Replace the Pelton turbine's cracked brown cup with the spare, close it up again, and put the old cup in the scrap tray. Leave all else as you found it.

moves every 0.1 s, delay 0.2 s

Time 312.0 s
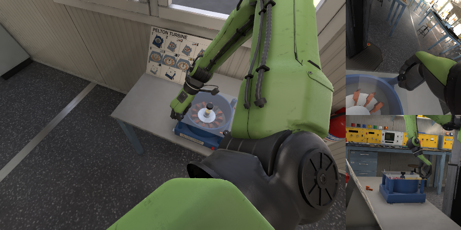C557 R511641339505599509424510436017t514531624i524562626m505563625r490543556e551525341 E463557

R500500499499493499500
hold
hold
Rt502514496i498490497m501492497
Rt501505499i499497499m500497499
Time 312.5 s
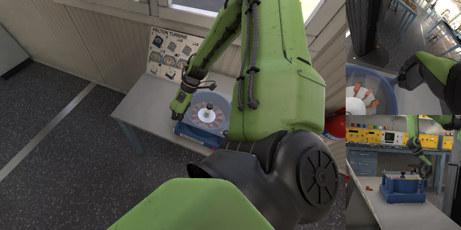C557 R511641339505599509434510426017t513531624i524562626m505563625r490543556e546524341 E463557

Rt500499500i500501500m500501500
R500500500t500498500i500502500m499502500
Rt500497500i500503500m500503500
Rt501496500i500504500m500504500
Rt501491500i500511499m501511500r500498504
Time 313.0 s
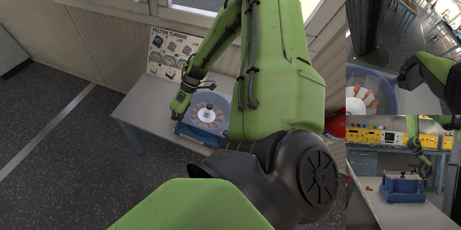C557 R511641339505599509434510426022t513528624i524564626m505565625r490543556e546524342 E463557

Rt501493500i500509499m501508500r500497506
Rt501496500r500498508
Rt501499500
Ri499500500r500500504
R499500500501505501500
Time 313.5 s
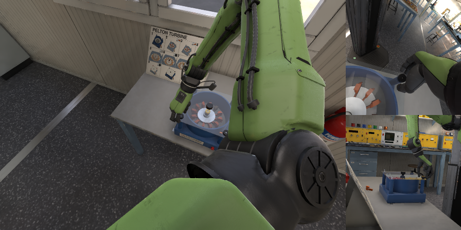C557 R511641339506599509434510426040t514520624i524575625m506574625r490540563e546524342 E463557

R499499500501510501500
R500499499501513501500
R501500499501514501500
R500500500500514501500
R500499500500515502500
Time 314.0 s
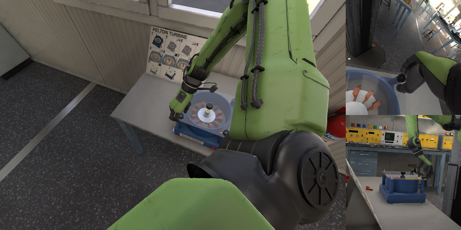C557 R510641339506599510423511437040t515520624i523574625m506574625r490540566e552525340 E463557

R500499500500515502500
R500500500499515502500
R500500501498516502500
R500500501498517502500
R500500501498517502500
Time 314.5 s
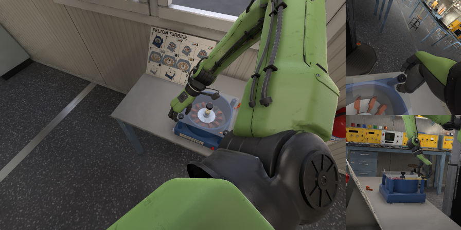C557 R510641339505600507409507460040t515520624i523574625m506574625r490540566e562527338 E463557

R500500500498517503500
R500501501498517503500
R501501500497517503500
R500501500497517502500
R500501501498517501500
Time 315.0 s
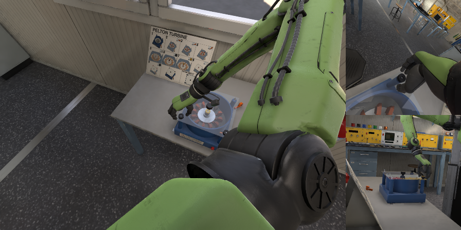C557 R510641340502600502401502490040t515520624i523574625m506574625r490540566e573532334 E463557

R499502500499518501500
R499501500500518500500
R500500499501518500500
R500499500502517499500
R500499500501517500500
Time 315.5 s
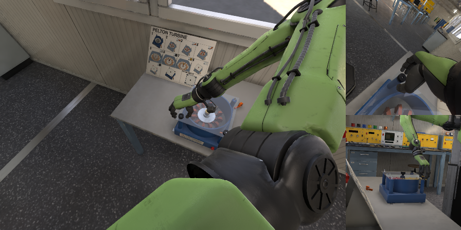C557 R509642340500600499403501522040t515520624i523574625m506574625r490540566e579536330 E463557

R500498500499517501500
R500498500497518501500
R500498501495517500500
R499499501495516498500
R499500501496516497500
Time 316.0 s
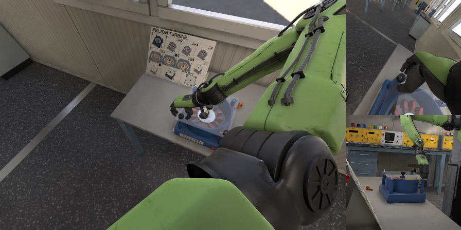C557 R509641340499600497415501552040t515520624i523574625m506574625r490540566e580537330 E463557

R499500500497516495500
R499501500499516495500
R499501499500515495500
R499501499502515496500
R499501499503514498500
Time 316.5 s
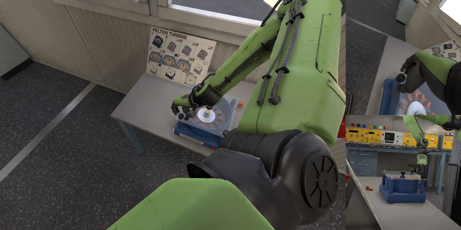C557 R509641340504600491434509575040t515520624i523574625m506574625r490540566e564530337 E463557

R499501499504514499500
R500500499504513500500
R500500499504511501500
R500500500502507501500
hold
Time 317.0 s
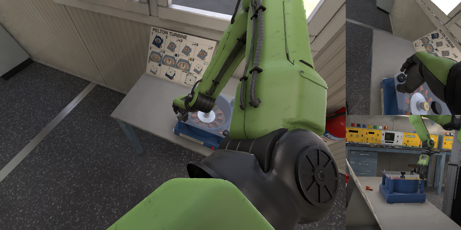C557 R509642340505600496455506589040t515520624i523574625m506574625r490540566e548528342 E463557

hold
R500500500500500500500t500504500i500496500m500495500
Rt500505500
Rt500505500i500496500m500495500
Rt500504500i500496500m500495500
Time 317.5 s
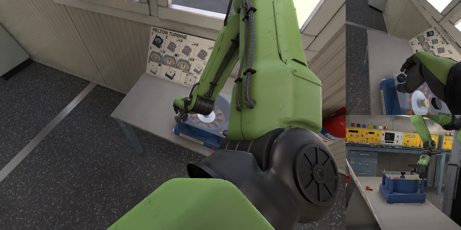C557 R509642341504600497459505591036t515522624i523572625m506572626r490540566e546528343 E463557

Rt500504500i500496500m500495500
Rt500504500i500496500m500495500
Rt500504500i500496500m500495500
Rt500499500i500496500m500495500
Rt500499500i500496500m500497500
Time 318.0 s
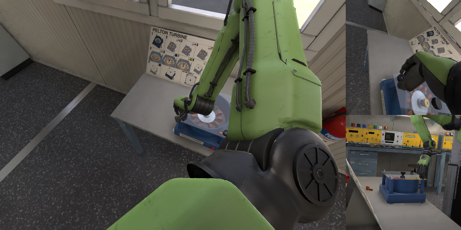C557 R509642341504600497459505591023t515527625i523566625m506564626r490540566e547528343 E463557

Ri500498500m500500499
Rt501510498i500497499m500496498
Rt502518495i499494497m500492496r500500497
R500500499500499500500i499494498
R500500500499495499500i499493498m500492497r500500497
R499500500497490499500r500500497
R500499500496488499500
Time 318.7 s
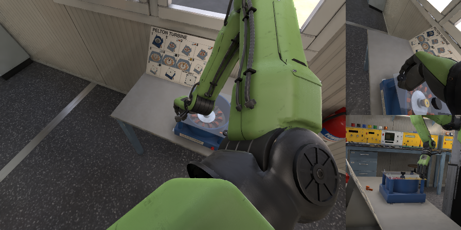C557 R509642340504600497458505591018t515529624i523563625m506562625r490540563e547528343 E463557

R500499500496487500500r500500497
R500499500497486502500
R500498499498485503500t499514496r500501497
R500498499499485504500t499515495
R500498498500484505500t499517495i499491497m500491497
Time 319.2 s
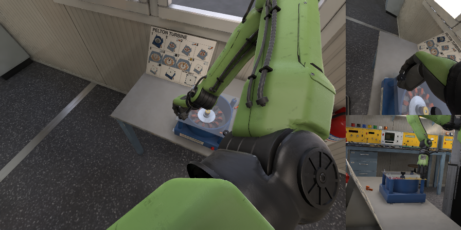C557 R509642340505600492438510578018t516529624i524564625m506561625r490540559e565530337 E463557

R500499498502484505500t499519494i498489497m499490496r500501499
R500499498504484504500t500520493i498489496
R499499498505483502500t500519494i498488496m499489495r500501499
R499500498504483501500r500501499
R499501498503483500500
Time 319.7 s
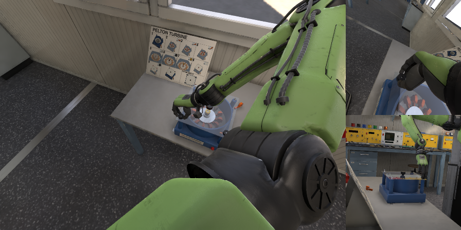C557 R509641340500600496418502557017t516531624i523564625m505562626r490542557e580537329 E463557

R499501499503483499500
R499501499501482500500t499516495i499489497m500490496r500501500
R499501500499482501500t499514495i499491497m501491496
R500501500498482501500t500514496m501492497
R501500500499482500500t501517495m500491496
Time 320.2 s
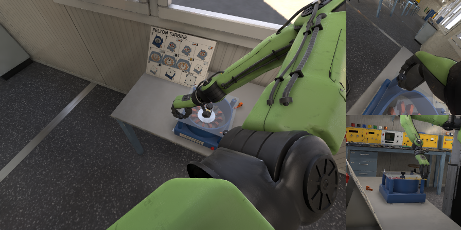C557 R509642340501600501405500531017t515530624i524563625m505561625r490543556e580537330 E463557

R501499499501482499500t501515496i499493498m499492497
R501499498502483498500t501517495i498491497m499491496
R500499499502483498500t501518494i498489496m500489495
R500498499503482498500t501519494
R500498499503482498500
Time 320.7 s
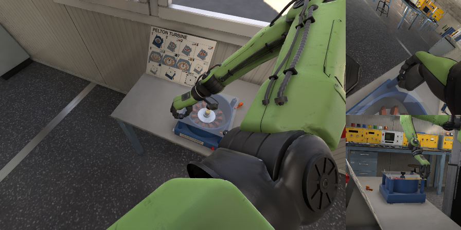C557 R510642339501600501400501495018t515531624i524564625m506562626r490543556e573532334 E463557

R500498498503483497500
R499499498502484497500
R499499498502484497500
R500499498501484498500
R500499498501484498500
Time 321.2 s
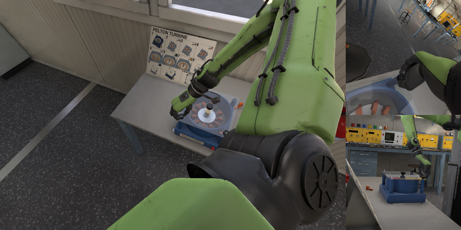C557 R510641339504600507407506465018t515531624i524564625m506562626r490543556e563527337 E463557

R500499499501485498500
R500499499500485498500
R501499499500486498500
R500500499500486498500
R500500499500487498500
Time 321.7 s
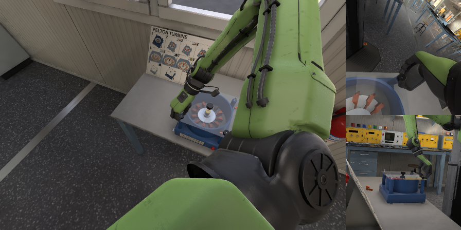C557 R510641339505599509419509442018t514531624i524564625m506563626r490543556e555525340 E463557

R500500499499488499500
R501500499499493499500
hold
Rt503519494i498490497m499488495
hold
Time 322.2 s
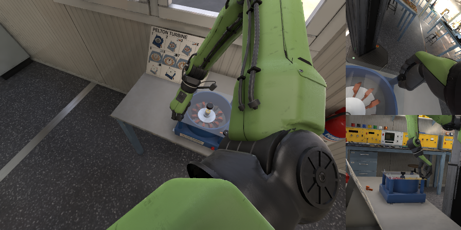C557 R511641339505599509434510426018t513530624i524563625m506562626r490543556e546524341 E463557

Rt503514496i499492498m500490496
Rt501505499i500497499m501497499
Rt500499500i500501500m501501500
Rt500498500i500502500m500502500
Rt500497500i500503500m500503500
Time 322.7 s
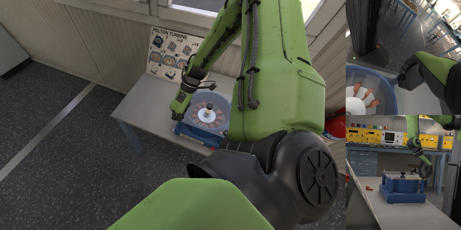C557 R511641339505599509434510426020t513529624i524564625m506563626r490543556e546524342 E463557

Rt500496500i500504500m500504500
Rt501492500i500509500m500510499r500498504
Ri500506500r500497506
Rt502495500m500505500r500497507
Ri500501500r500499506
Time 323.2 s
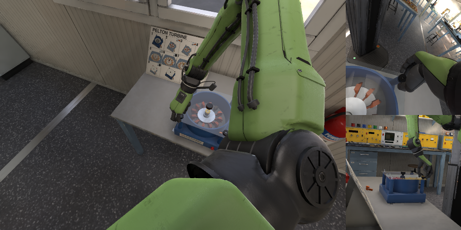C557 R511642339505599509433510426037t514521624i524573625m506574625r490541559e546524342 E463557

hold
R499500500501505500500
R499500500501510501500r500500501
R500499500501513501500
R501499499500514501500
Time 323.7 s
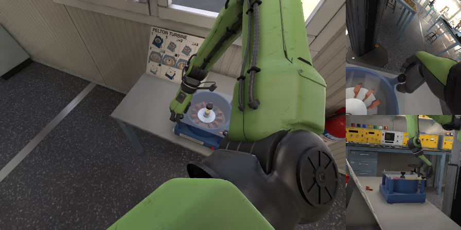C557 R510641339506599510428511431040t515519624i524574625m506575626r490540565e548524341 E463557

R500499499500514502500
R500500500500514502500
R500500501500515502500
R500499501499516502500
R500499500499516502500
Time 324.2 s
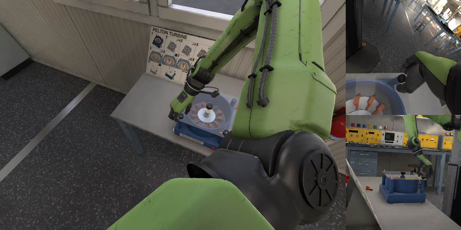C557 R510641339505600508413509452040t515519624i524574625m506575626r490540566e558526339 E463557

R500500500499516502500
R500500500498517502500
R500501500497517503500
R500501501497517503500
R500501501497517502500
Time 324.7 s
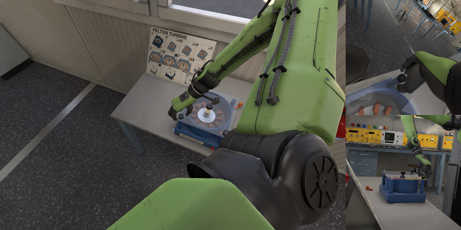C557 R510641339503600504402504480040t515519624i524574625m506575626r490540566e569530335 E463557

R500501500498517502500
R500501500498518502500
R500501500499518501500
R500501500500518500500
R499501500501517500500
